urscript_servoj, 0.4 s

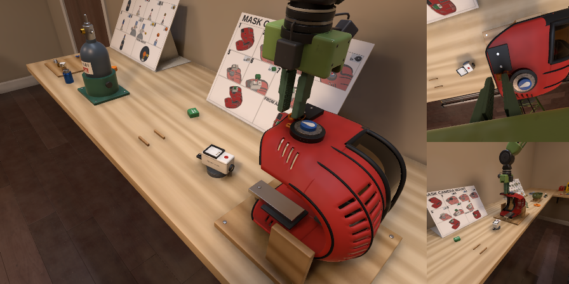R joints 13 36 105 0 40 11, 811 -172 220, 0 1 -100, -42 -91 0, 17. Torso joints 655. Camera 382 -217 462, 74 32 -59, 40 -92 1
servoj([0.2262, 0.6266, 1.8247, 0.0073, 0.6927, 0.1992])
rq_move(214)
set_torso([0.655])

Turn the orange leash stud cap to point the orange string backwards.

servoj([0.2307, 0.6315, 1.8256, 0.0123, 0.6866, 0.1904])
